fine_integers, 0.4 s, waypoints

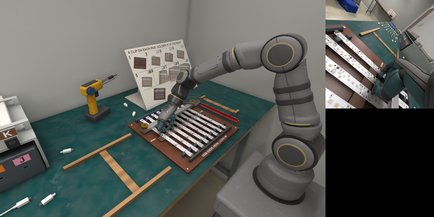R 446 138 8, 0 0 -100, 9 100 0, 3, tips 15 29 90, 15 51 92, 5 37 57. Base. Camera 58 531 450, 62 -59 -52, -68 -73 2
44639,13775,753,1427,31380,-25,265,1476,2852,9018,1499,5082,9198,545,3673,5711,0,0,0

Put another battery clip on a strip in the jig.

44685,13628,1935,1426,31381,-14,323,1487,2887,9027,1478,5131,9197,546,3622,6210,-8,-28,1
